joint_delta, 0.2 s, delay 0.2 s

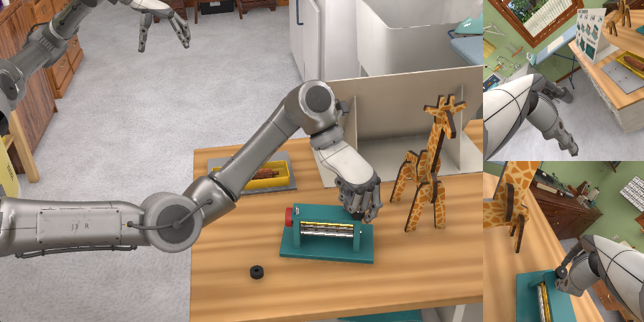R joints 69 6 -17 52 -7 -109 78, 813 -165 109, 0 2 -100, 49 -87 -2, 16, tips 15 31 134, 17 78 135, 7 48 68, -11 47 61. L joints 15 82 22 130 82 -96 40, 490 464 266, 0 0 -100, -100 0 0, 104, tips 9 10 133, 25 -112 135, 6 -113 135, -11 -113 131. Torso joints 642. Camera 510 -903 758, 10 83 -55, 98 -17 -8

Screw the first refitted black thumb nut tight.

R500500500500500500500517t498487500i499509501m500499511r500498509
